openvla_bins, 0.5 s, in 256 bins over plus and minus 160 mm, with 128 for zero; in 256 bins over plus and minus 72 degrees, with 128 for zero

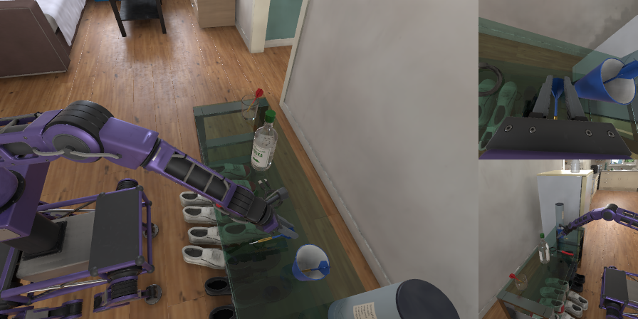R 162 219 700, 68 48 56, 22 59 -78, 22. Camera 753, 4 -60 -80

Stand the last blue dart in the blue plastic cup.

125 100 77 132 147 122 40
